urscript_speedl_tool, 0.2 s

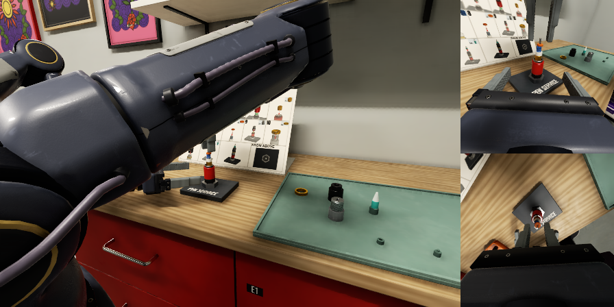R -63 157 605, 0 100 0, 48 0 -88, 28. L -114 224 584, 92 9 39, 39 0 -92, 110. Base. Camera 288, -1 29 96, 100 3 0

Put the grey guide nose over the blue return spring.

speedl(in_tool([0.031, 0.062, -0.072, 0.00, 0.00, 0.00]), a=5) # right
rq_move(173) # right
speedl(in_tool([0.000, 0.000, 0.000, 0.00, 0.00, 0.00]), a=5) # left
rq_move(0) # left
set_base([0.000, 0.000, 0.00])
